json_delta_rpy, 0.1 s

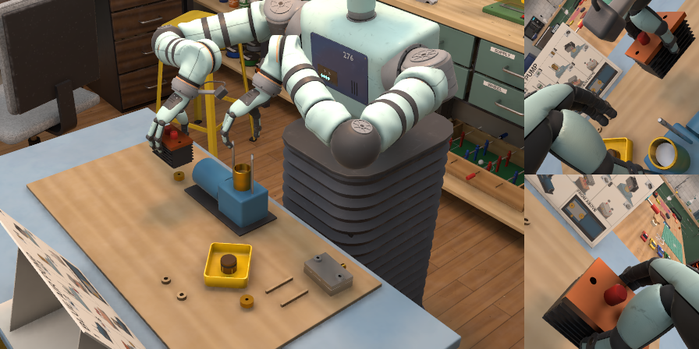R 503 -123 986, 0 0 -100, 100 -1 0, 52, tips 12 6 105, 18 70 105, 4 71 105. L 405 12 1029, 1 0 -100, -99 12 -1, 58, tips 12 -4 105, 18 -74 106, 3 -75 105. Base. Camera 1162 1010 1767, -53 -65 -55, -78 63 1

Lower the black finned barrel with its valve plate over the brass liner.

{"right": {"position": {"x": -6.5, "y": 8.6, "z": 7.6}, "grip": 0.46}, "left": {"position": {"x": 6.1, "y": 14.2, "z": -6.2}, "rotation": {"roll": 0.0, "pitch": -0.1, "yaw": -0.8}, "grip": 0.95}}
